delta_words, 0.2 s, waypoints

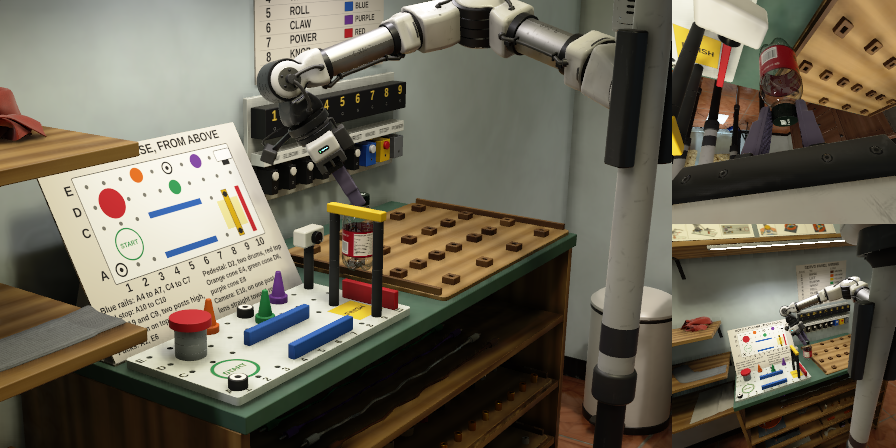R 35 405 1617, 53 85 4, -9 0 100, 30. Base. Camera 568, 0 27 96, 100 -1 0

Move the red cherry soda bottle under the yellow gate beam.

R right 30 up 21 near 27 ccw 4 close 30
